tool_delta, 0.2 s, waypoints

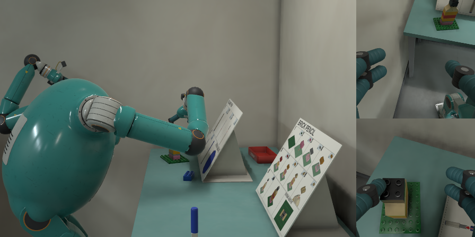R 9 387 2082, -24 64 73, 93 -7 36, 72, tips 0 -45 145, 12 44 146, -12 44 146. L -466 243 2175, 80 58 14, 17 0 -99, 72, tips 0 45 145, 12 -44 147, -12 -44 147. Base. Camera 548, 0 17 99, 100 1 0

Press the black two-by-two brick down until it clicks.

R494513503500500508501t500500500i500500500m500500500 L500500500500500500501t500500500i500500500m500500500 B500500500
